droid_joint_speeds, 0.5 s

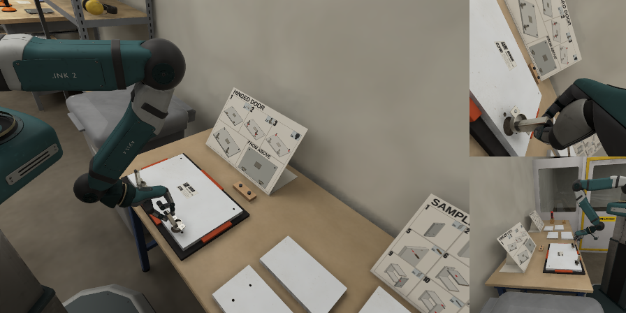R joints 56 81 137 -96 -30, 240 -276 908, -3 -50 -87, 82 -51 27, 2, tips 16 35 124, 16 59 125, 7 45 63. Torso joints 868. Base. Camera -227 -545 1562, 77 14 -62, 26 -96 10

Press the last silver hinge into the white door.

[-0.02, 0.09, -0.05, -0.06, -0.03, 1.00, 0.000, 0.000, 0.000, 0.000, 0.000, 0.000, 0.000, 0.000, 0.000, 0.000, 0.000, 0.000, 0.000]
